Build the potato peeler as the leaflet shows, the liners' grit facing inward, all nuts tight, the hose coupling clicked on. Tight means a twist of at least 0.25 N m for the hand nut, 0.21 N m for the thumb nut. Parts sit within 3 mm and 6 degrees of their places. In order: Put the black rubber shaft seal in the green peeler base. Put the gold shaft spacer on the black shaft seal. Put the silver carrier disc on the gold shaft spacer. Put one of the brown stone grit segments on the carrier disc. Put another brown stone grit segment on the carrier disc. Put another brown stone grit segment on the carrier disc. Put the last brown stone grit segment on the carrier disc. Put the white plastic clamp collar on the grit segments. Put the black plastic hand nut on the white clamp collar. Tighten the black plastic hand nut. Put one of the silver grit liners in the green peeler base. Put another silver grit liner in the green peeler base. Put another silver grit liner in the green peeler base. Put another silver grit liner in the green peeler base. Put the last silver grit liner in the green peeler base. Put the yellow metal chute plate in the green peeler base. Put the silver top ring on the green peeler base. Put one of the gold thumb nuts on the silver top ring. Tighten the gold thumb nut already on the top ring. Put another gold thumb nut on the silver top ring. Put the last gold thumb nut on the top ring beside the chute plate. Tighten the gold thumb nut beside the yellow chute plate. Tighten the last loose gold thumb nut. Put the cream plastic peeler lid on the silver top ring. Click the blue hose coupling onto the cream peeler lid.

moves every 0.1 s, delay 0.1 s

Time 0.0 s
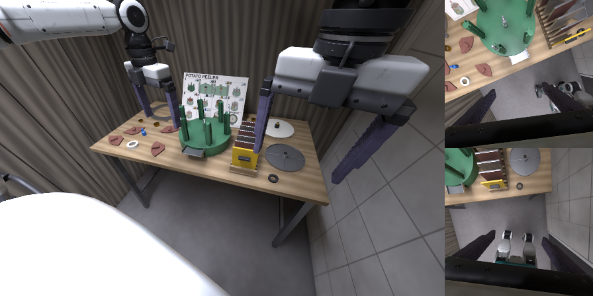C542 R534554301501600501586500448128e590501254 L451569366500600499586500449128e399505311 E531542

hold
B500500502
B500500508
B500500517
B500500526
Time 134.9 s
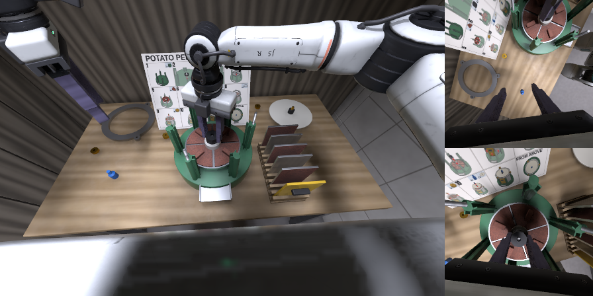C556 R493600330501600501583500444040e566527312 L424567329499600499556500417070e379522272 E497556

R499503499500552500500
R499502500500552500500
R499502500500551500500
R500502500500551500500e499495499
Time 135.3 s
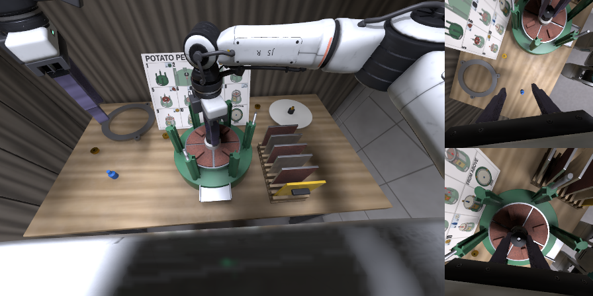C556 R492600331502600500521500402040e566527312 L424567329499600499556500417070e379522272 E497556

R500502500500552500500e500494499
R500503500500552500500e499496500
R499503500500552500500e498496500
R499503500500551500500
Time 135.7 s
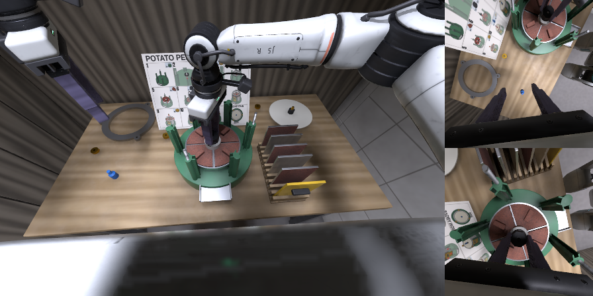C556 R493601332501600499446500416040e565524312 L424567329499600500556500417070e378522272 E497556

R499503500500551500500
R499503500500551500500
R500503500500551500500
R500503500500552500500
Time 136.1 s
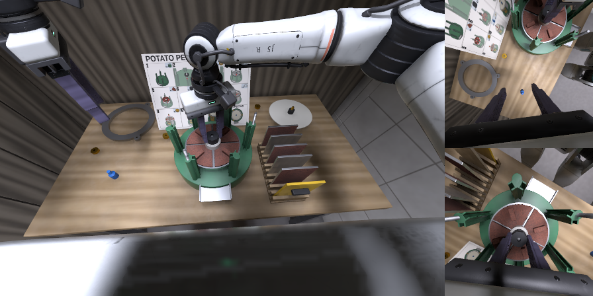C556 R493601332500600499403500477040e565523312 L424567329499600499556500417070e379522272 E497556

R500503500500552500500
R500503500501551500500
R500503500500551500500e498492498
R501503500500551500500e498492498
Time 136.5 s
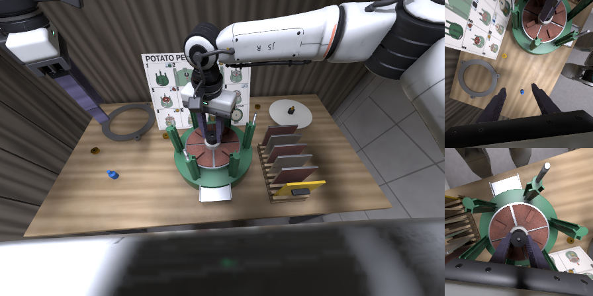C556 R494600332499600499414500552040e565520311 L424567329499600499556500417070e379522272 E497556

R501503500500546500500
R501503500500540500500
R501502500500531500500
R501502500500521500500
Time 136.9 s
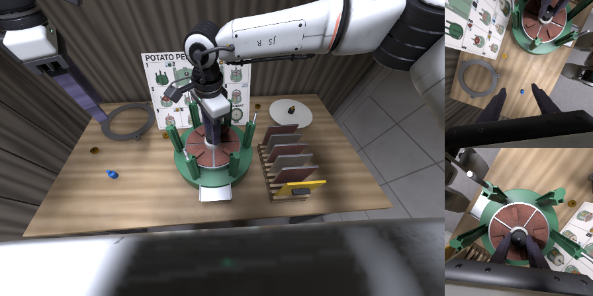C556 R494600331499600500459499591040e564517311 L424567329499600500556500417070e379522272 E497556

R501502500500511500500
hold
hold
R501501500
R501500500
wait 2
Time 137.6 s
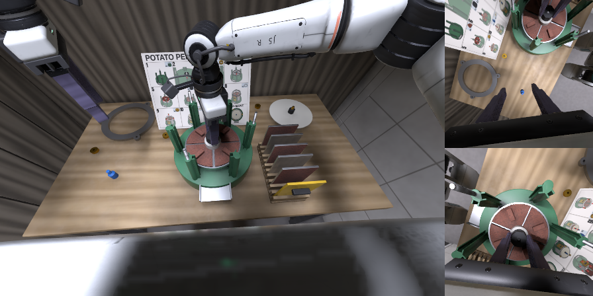C556 R494600331499600500467500595040e564517310 L424567329499600499556500417070e379522272 E497556

R501500500500500500514
hold
hold
hold
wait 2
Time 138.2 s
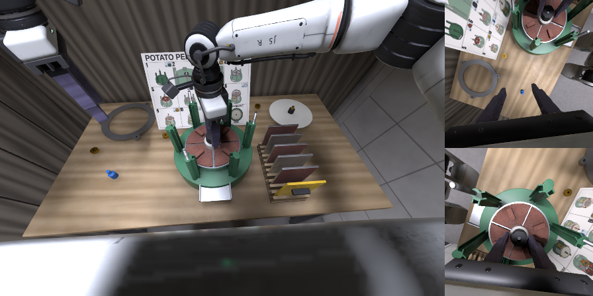C556 R495600331499600500467500595054e564517310 L424567329499600499556500417070e379522272 E497556

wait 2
R500500500500493500500
R500500500500484500500
R500500500500474500500
R500500500500465500500
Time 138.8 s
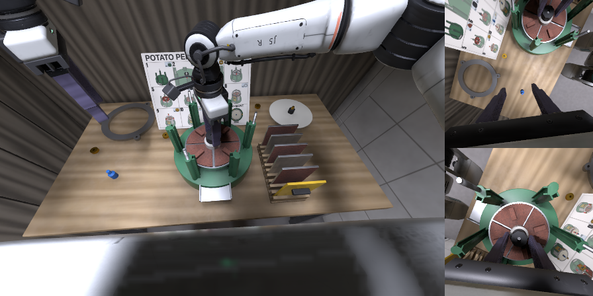C556 R495600331499600500452500588054e565518311 L424567329499600499556500417070e379522272 E497556

R499500500500457500500
R500500500500452500500
R500500500500449500500
R500501500500449500500
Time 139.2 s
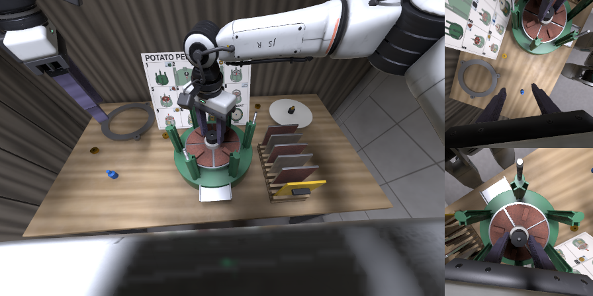C556 R494600332499600499408500539054e565520311 L424567329499600499556500417070e379522272 E497556

R499500500500449500500
R499500501500449500500
R500500501500449500500
R500500500500449500500
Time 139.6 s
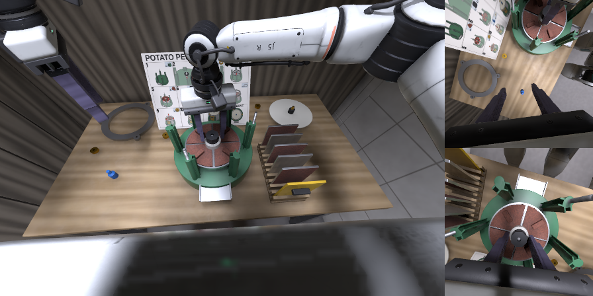C556 R493600332500600498407500463054e565523312 L424567329499600499556500417070e379522272 E497556

R501500500500450500500
R500501500500450500500e502501500
R500500499500449501500
R500500499500449500500
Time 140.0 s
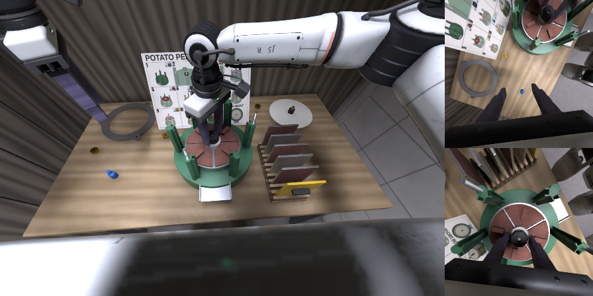C556 R493600332501600499459500409054e566525312 L424567329499600499556500417070e379522272 E497556

R500500500500449500500
R500500500500449500500
R500500500500449500500
R500500500500449500500
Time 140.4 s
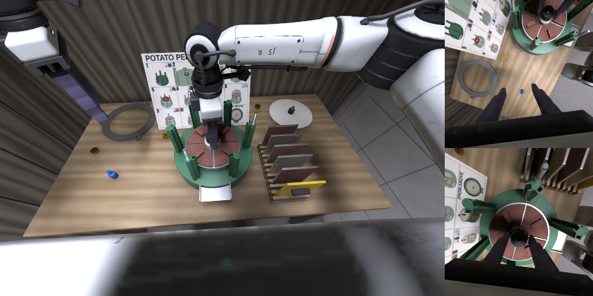C556 R493600331501600500535500406054e566527312 L424567329499600499556500417070e379522272 E497556

R500500500500449500500
R500501500500449499500
R500500500500449499500
R500500500500450500500
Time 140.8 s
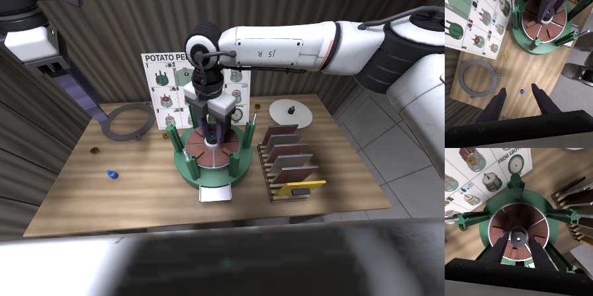C556 R493600330501600501590499457054e566528312 L424567329499600499556500417070e379522272 E497556

R500500500500450500500
R500500500500449500500
R499500500500449500500
R500500501500450500500
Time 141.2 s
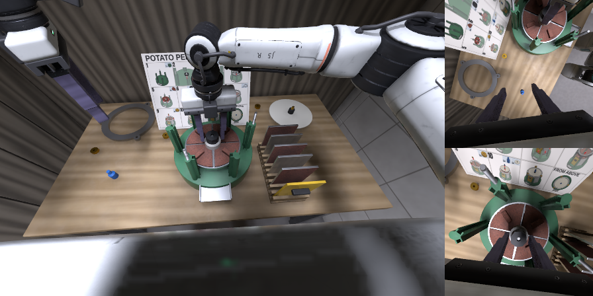C556 R493600330500600502595500532054e566530312 L424567329499600499556500417070e379522272 E497556

R500500501500454499500
R500500500500461499500
R500500499500470500500
R500500500500479500500
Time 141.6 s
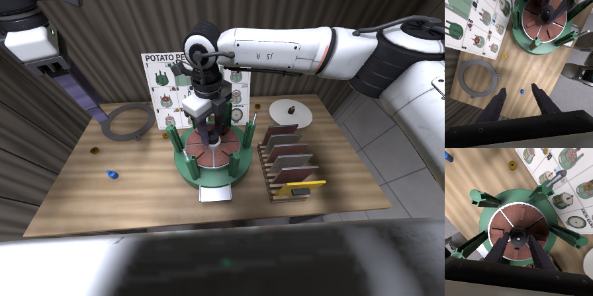C556 R494600330500600501556499583054e566531312 L424567329499600499556500417070e379522272 E497556

R500500501500490500500
R500500500500497500500
hold
R500500500
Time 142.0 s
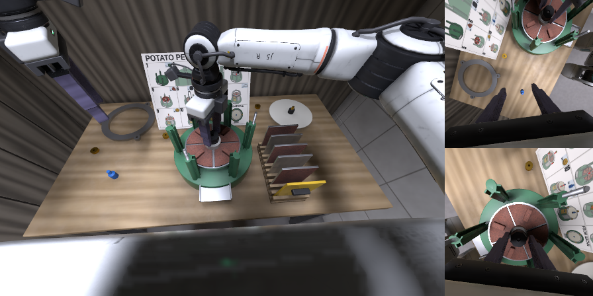C556 R494600330499600501544499590054e566531312 L424567329499600499556500417070e379522272 E497556

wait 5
R499500500500500500460
R500500500500500500460
R500500500500500500460
hold
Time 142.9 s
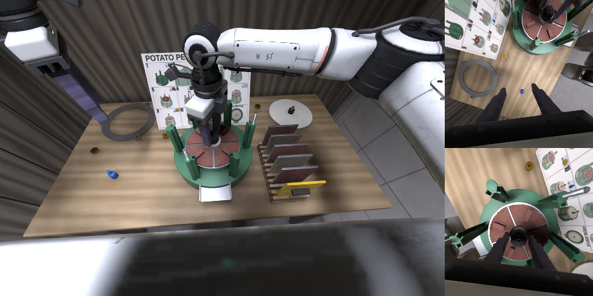C556 R494600330499600501544499590042e566531312 L424567329499600499556500417070e379522272 E497556

R500500500500500500490
R500500500500500500490
R500500500500500500490
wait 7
R500500500500508500500e499496500
R500500500500517500500
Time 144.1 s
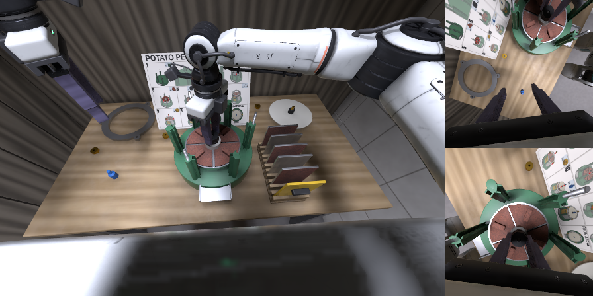C556 R494600330499600501548499588040e566530312 L424567329499600499556500417070e379522272 E497556

R500500500500526500500
R500500500500535500500
R500500500500543500500
R500500500500548500500
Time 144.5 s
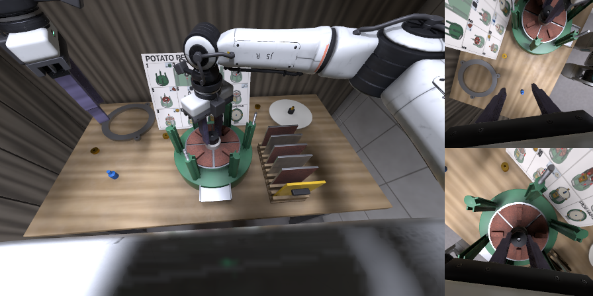C556 R494601330500600501585499553040e566530312 L424567329499600499556500417070e379522272 E497556

R500500500500550500500
R500500500500551500500
R500500500500551500500
R500500500500551500500e500494499
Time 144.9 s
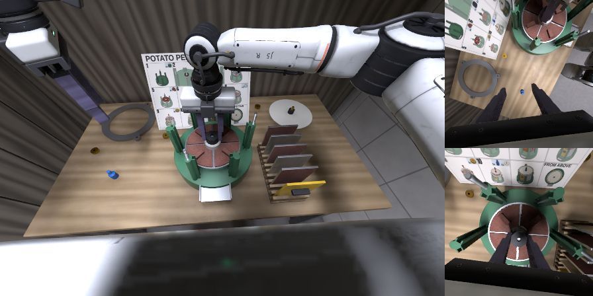C556 R493601330501600501595499470040e566529312 L424567329499600499556500417070e379522272 E497556

R500500500500551500500
R499500500500551500500
R500500500500551500500
R500500500500551500500
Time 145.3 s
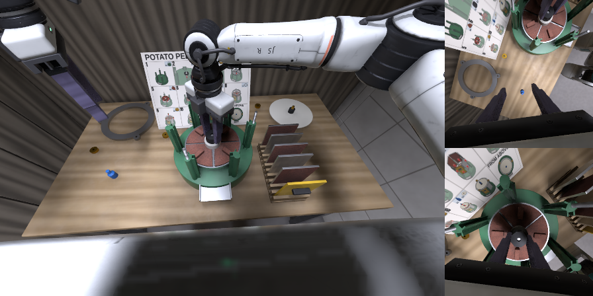C556 R492600331501600500556499417040e566526312 L424566329499600499556500417070e379521272 E497556

R500500500500551500500
R500500500500551500500
R499500500500551500500
R499500500500551500500
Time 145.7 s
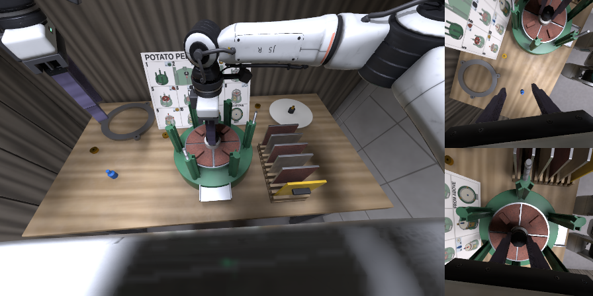C556 R492600331501600499481499402040e566525312 L424566329499600499556500417070e379521272 E497556

R499500500500551500500
R500500500500551500500
R499500500500551500500
R499500500500551500500
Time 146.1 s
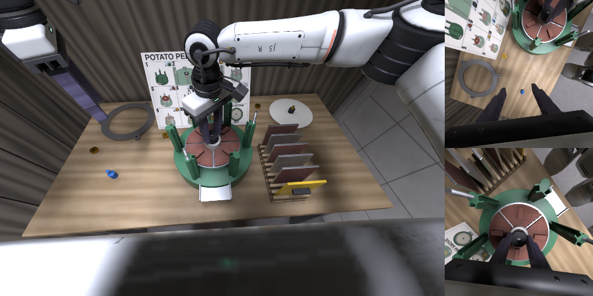C556 R493600332500600499418499443040e566523312 L424566329499600499556500417070e379521272 E497556

R499500500500551500500e498492499
R500500500500551500500
R500500500500551500500
R500500500500551500500
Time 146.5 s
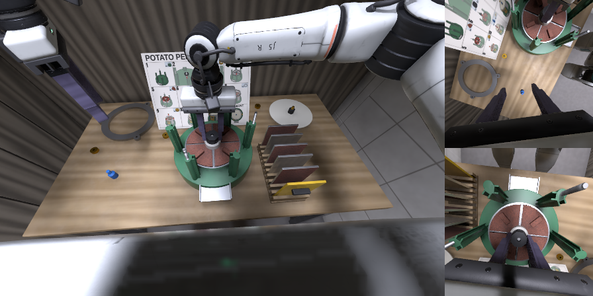C556 R494600332499600499401499516040e565521311 L424567329499600499556500417070e379522272 E497556

R500500500500551500500
R500500500500550500500
R500500500500545500500
R500500500500539500500
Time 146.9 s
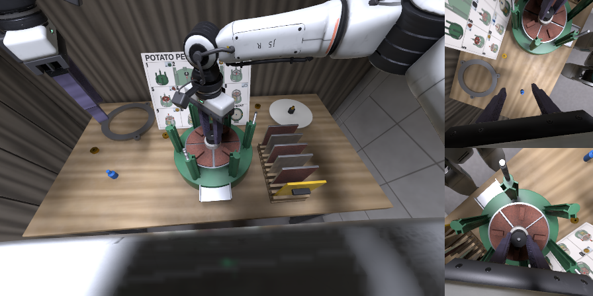C556 R494600331499600500438499578040e564519311 L424567329499600499556500417070e379522272 E497556

R500500500500530500500
R500500501500521500500
R500500501500511500500
hold
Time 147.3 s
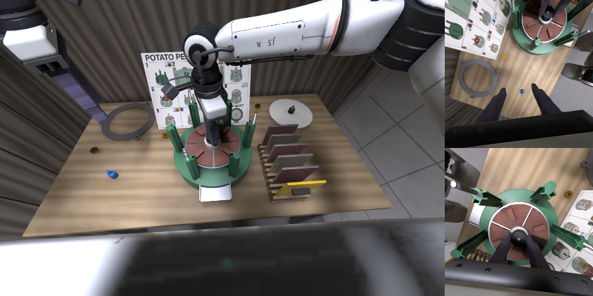C556 R494600331499600500467499594040e564518311 L424567329499600499556500417070e379522272 E497556

hold
R500500500500500500514
hold
hold
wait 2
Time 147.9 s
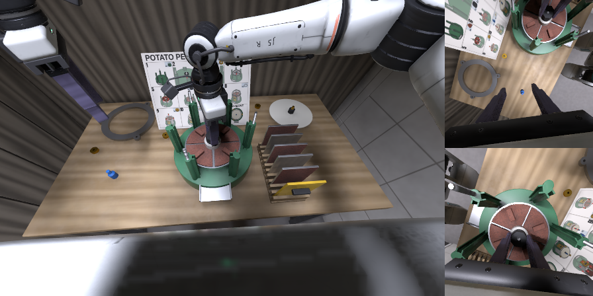C556 R494600331499600500467499595054e564518311 L424567329499600499556500417070e379522272 E497556

hold
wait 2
R500500500500493500500
R500500500500484500500
R501500500500474500500
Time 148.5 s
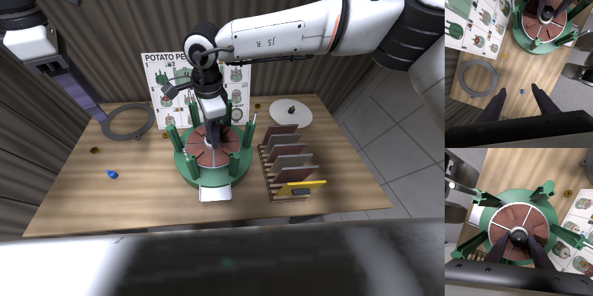C556 R494600331499600500460499592054e564518311 L424567329499600499556500417070e379522272 E497556

R501500500500465500500
R500500500500457500500
R499500500500452500500
R499500500500450500500
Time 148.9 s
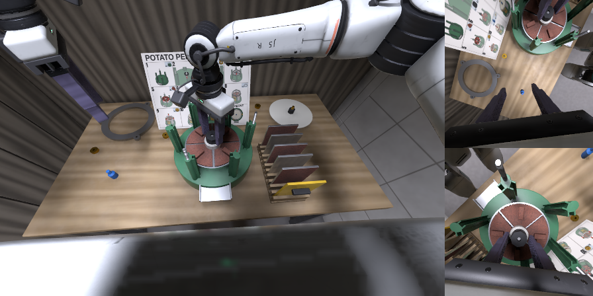C556 R494600332499600499417499556054e565521311 L424567329499600499556500417070e379522272 E497556

R500500500500449500500e500502501
R501500500500449500500
R500501500500449500500
R500501500500449500500
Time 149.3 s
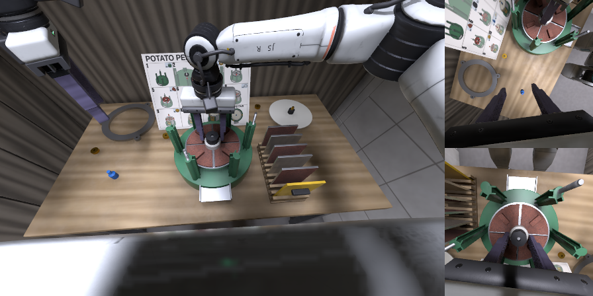C556 R493601332500600499402500482054e565523312 L424567329499600500556500417070e379522272 E497556

R499500500500449500500
R500500499500449500500
R500500499500449500500
R500500500500449500500
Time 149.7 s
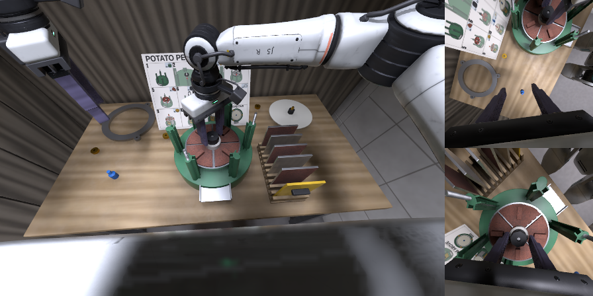C556 R493601331501600499442500418054e566525312 L424567329499600499556500417070e379522272 E497556

R500500500500449500500
R500500500500449500500
R501500500500449500500
R500500500500450500500
